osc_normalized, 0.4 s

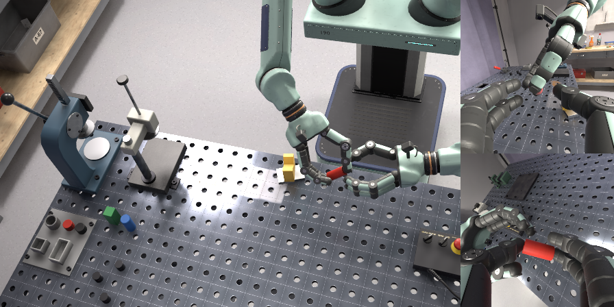R 791 5 207, 41 64 -65, 41 -77 -49, 40, tips 0 -32 176, 15 26 177, -15 35 178. L 778 44 206, 27 -96 -11, -96 -27 -4, 51, tips 0 37 176, 15 -36 178, -15 -36 178. Camera 1543 216 1492, -48 -32 -82, -32 93 -17

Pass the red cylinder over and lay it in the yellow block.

[-0.079, -0.146, -0.068, -0.130, -0.072, -0.014, 0.68, 0.000, 0.001, -0.005, 0.000, 0.000, 0.000, 0.000, -0.005, 0.000, -0.066, 0.241, 0.025, 0.000, 0.000, 0.000, 0.32, 0.000, 0.000, 0.000, 0.000, 0.000, 0.000, 0.000, 0.000, 0.000]
